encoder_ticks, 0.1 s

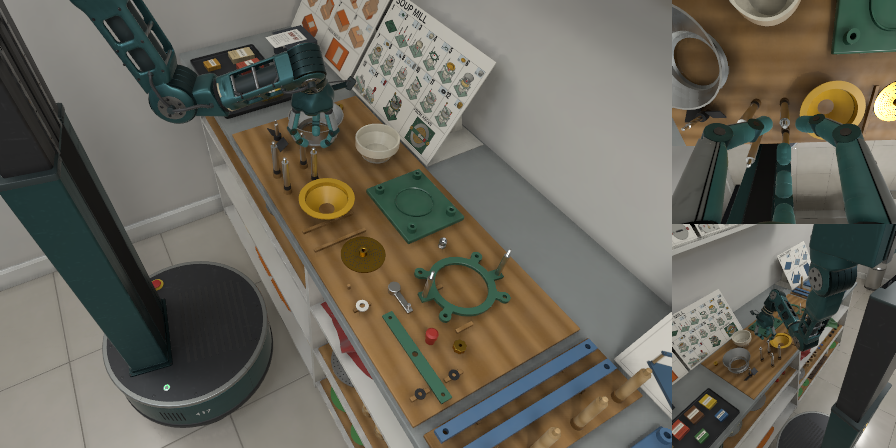R joints 17 11 100 41 -103 107, 450 -39 149, 1 0 -100, -38 -93 -1, 33, tips 0 -25 152, 21 12 152, -21 12 152. Torso joints 811. Base. Camera 219 -891 864, 21 62 -76, 95 -31 0
2243,2175,3187,2518,881,3270,33,0,-25,152,21,12,152,-21,12,152,811,0,0,2048

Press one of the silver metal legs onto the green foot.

2247,2179,3183,2518,859,3253,33,0,-24,153,22,12,153,-22,12,153,811,0,0,2048
